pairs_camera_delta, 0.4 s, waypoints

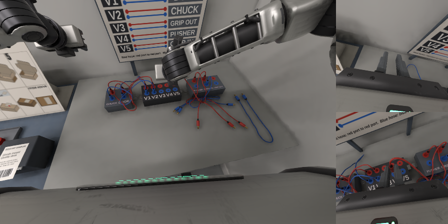R 7 -156 474, -7 -21 97, 100 -8 5, 12. L -330 -239 417, -18 -28 94, 97 -20 12, 23. Base. Head -3 57. Camera 462, 0 -54 -84

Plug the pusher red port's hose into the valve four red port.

R: position x=-12 y=-6 z=+59 rotation rx=+10.6 ry=-4.5 rz=-4.1 grip=-12 | L: position x=+0 y=+0 z=+0 rotation rx=+0.4 ry=+0.0 rz=+0.2 | base forward=+0 left=+0 turn_left=+0.0 | head pan=+0.1 tilt=-0.1
